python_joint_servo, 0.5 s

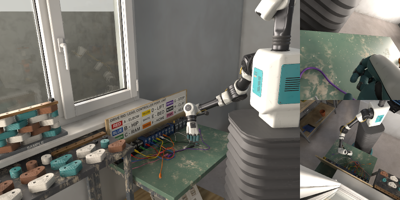R joints -11 50 65 -89 80 57, 249 -414 39, -1 -1 -100, 0 100 -1, 12, tips 17 28 106, 17 66 108, 7 44 74, -10 40 66, -21 39 59. Torso joints 384. Base. Camera 505 980 783, 1 -95 -30, -100 0 -4
arm.servo_j([-0.195, 0.871, 1.127, -1.556, 1.398, 1.002])
arm.gripper.move(0.012)
arm.move_thumb(0.017, 0.028, 0.106)
arm.move_index(0.017, 0.066, 0.108)
arm.move_middle(0.007, 0.044, 0.074)
arm.move_ring(-0.010, 0.040, 0.066)
arm.move_little(-0.021, 0.039, 0.059)
torso.move(0.384)
base.move(0.000, 0.000, 0.000)

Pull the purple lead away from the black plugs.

arm.servo_j([-0.193, 0.838, 1.101, -1.554, 1.375, 1.037])
arm.move_ring(-0.010, 0.040, 0.065)
